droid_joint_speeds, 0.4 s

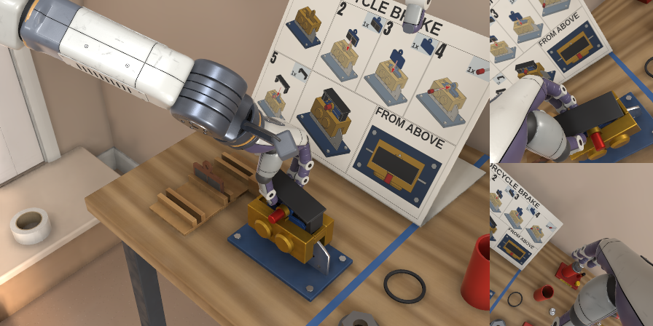R joints 107 21 -72 81 -110 97 -125, 622 -66 1319, 0 0 -100, 100 0 0, 96, tips 15 -12 123, 21 106 124, 4 106 125, -13 107 122, -28 104 102. L joints 94 34 -112 100 52 -55 81, 610 108 982, 0 -4 -100, -100 5 0, 25, tips 15 -26 124, 24 -68 125, 6 -64 124, -11 -42 56, -22 -42 51. Torso joints 770. Camera 131 -275 1554, 55 52 -65, 68 -74 -2

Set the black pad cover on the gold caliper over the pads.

[0.00, 0.00, 0.00, 0.00, 0.00, 0.00, 0.00, 0.00, 0.000, 0.000, 0.000, 0.000, 0.000, 0.000, 0.000, 0.000, 0.000, 0.000, 0.000, 0.000, 0.000, 0.000, 0.000, 0.00, 0.00, 0.00, -0.01, 0.01, 0.00, -0.01, 0.72, 0.000, 0.000, 0.000, 0.000, -0.003, 0.000, 0.000, -0.003, 0.000, 0.000, 0.000, 0.000, 0.000, 0.000, 0.000, 0.000]
